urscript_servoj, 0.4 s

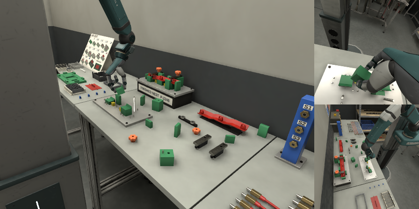R joints 78 56 94 56 -141, 114 -423 118, -36 -15 -92, 32 91 -27, 17, tips 16 25 124, 16 69 125, 7 45 62. Torso joints 855. Base. Camera -683 -9 445, 71 -57 -42, -62 -79 3
servoj([1.3656, 0.9777, 1.6405, 0.9742, -2.4624])
rq_move(209)
set_thumb([0.016, 0.025, 0.124])
set_index([0.016, 0.069, 0.125])
set_middle([0.007, 0.045, 0.062])
set_torso([0.855])
set_base([0.000, 0.000, 0.0000])

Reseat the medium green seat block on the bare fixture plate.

servoj([1.3905, 1.0388, 1.5329, 1.1503, -2.7648])
rq_move(248)
set_thumb([0.018, 0.044, 0.119])
set_index([0.018, 0.050, 0.120])
set_base([0.000, 0.000, -0.0006])
